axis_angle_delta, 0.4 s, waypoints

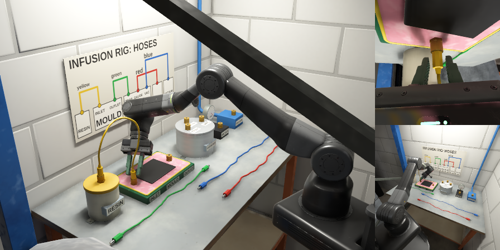R 593 411 80, -50 50 -71, -71 -70 0, 29. Base. Camera -465 939 782, 74 -54 -40, -60 -80 -1

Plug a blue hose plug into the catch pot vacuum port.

position: 1.1 -1.2 0.5; rotation: 0.52 -0.40 -0.76 0.3; gripper: 3.5
base: 0.0 0.0 0.0
